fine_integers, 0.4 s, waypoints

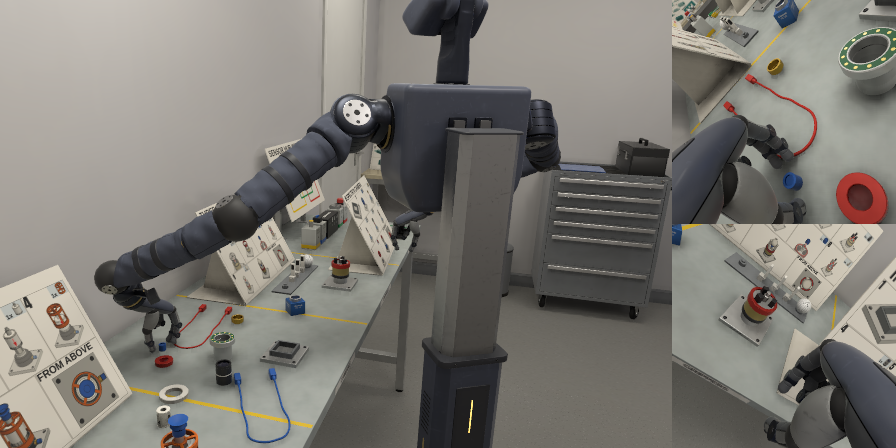R 431 -66 125, 1 0 -100, 53 85 1, 16, tips 15 25 124, 15 69 126, 7 43 74, -10 40 66, -21 39 60. L 133 658 20, 0 0 -100, -70 71 0, 40, tips 15 -19 124, 24 -74 125, 6 -74 125, -10 -41 66, -21 -39 60. Base. Camera -1066 547 632, 93 -24 -26, -24 -97 2
43134,-6637,12515,8599,30143,55,1614,1476,2488,12435,1528,6857,12573,665,4348,7400,-977,4030,6612,-2149,3923,5972,13303,65768,2031,11918,-29045,23,4003,1498,-1926,12418,2361,-7426,12508,613,-7430,12512,-1003,-4055,6609,-2100,-3859,5994,0,0,0

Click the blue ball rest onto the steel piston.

43186,-6566,12417,8591,30161,110,1537,1500,2547,12464,1506,6804,12521,661,4357,7419,-981,4009,6603,-2096,3920,5906,13303,65768,2031,11807,-29118,-6,2023,1498,-3126,12418,2361,-6326,12508,613,-6231,12512,-1012,-4092,6603,-2073,-3855,6004,-1,10,2
